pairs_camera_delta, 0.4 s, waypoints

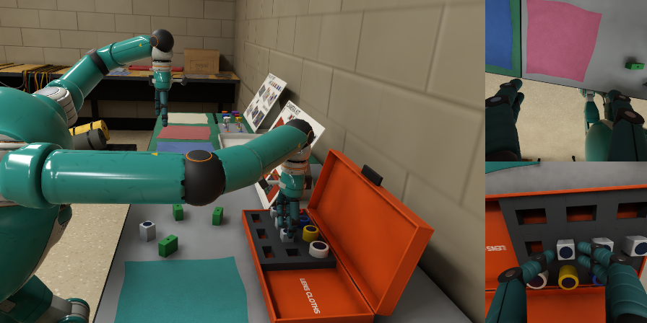R 111 159 924, -5 94 34, -13 -34 93, 35, tips 0 -26 146, 12 25 147, -12 25 146. L -260 -147 1221, -6 94 34, 27 34 -90, 126, tips 0 75 145, 12 -74 147, -12 -74 147. Base. Camera 518, 5 -94 -34

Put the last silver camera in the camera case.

R: position x=-19 y=-32 z=-11 rotation rx=-0.1 ry=-2.5 rz=-0.4 thumb thumb_x=+0 thumb_y=+0 thumb_z=+0 index index_x=+0 index_y=+0 index_z=+0 middle middle_x=+0 middle_y=+0 middle_z=+0 | L: position x=+0 y=+0 z=+0
